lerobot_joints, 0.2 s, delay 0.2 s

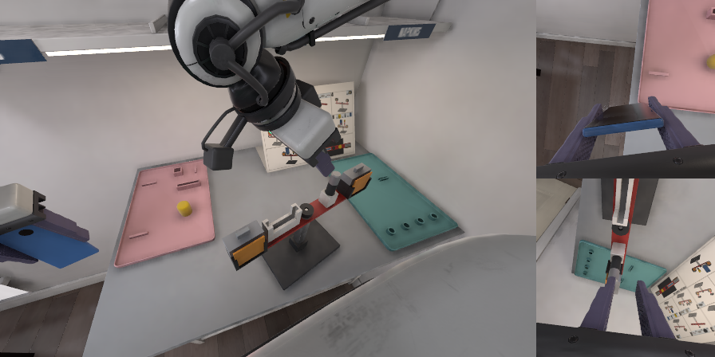R joints 143 22 -118 119 -60 104 -22, 340 -230 1145, 9 -62 -78, 99 14 0, 32. L joints 92 62 -83 115 -98 90 -120, 468 285 1012, 24 3 -97, 13 -99 0, 71. Torso joints 391. Base. Head -25 45. Camera 144 -34 1363, 64 -30 -71, -42 -91 0
{"right_j1.pos": 143.4, "right_j2.pos": 22.3, "right_j3.pos": -117.9, "right_j4.pos": 119.2, "right_j5.pos": -60.3, "right_j6.pos": 104.1, "right_j7.pos": -21.6, "right_grip.pos": 25, "left_j1.pos": 92.1, "left_j2.pos": 61.7, "left_j3.pos": -83.4, "left_j4.pos": 115.0, "left_j5.pos": -97.7, "left_j6.pos": 90.4, "left_j7.pos": -119.6, "left_grip.pos": 56, "t1.pos": 391.2, "forward.pos": 0.0, "left.pos": 0.0, "turn_left.pos": 0.0, "pan.pos": -24.9, "tilt.pos": 45.0}

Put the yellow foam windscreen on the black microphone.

{"right_j1.pos": 138.7, "right_j2.pos": 23.4, "right_j3.pos": -115.2, "right_j4.pos": 114.6, "right_j5.pos": -67.4, "right_j6.pos": 100.4, "right_j7.pos": -33.1, "right_grip.pos": 25, "left_j1.pos": 92.1, "left_j2.pos": 61.8, "left_j3.pos": -83.4, "left_j4.pos": 115.0, "left_j5.pos": -97.7, "left_j6.pos": 90.4, "left_j7.pos": -119.7, "left_grip.pos": 48, "t1.pos": 391.3, "forward.pos": 0.0, "left.pos": 0.0, "turn_left.pos": 0.0, "pan.pos": -24.9, "tilt.pos": 45.0}
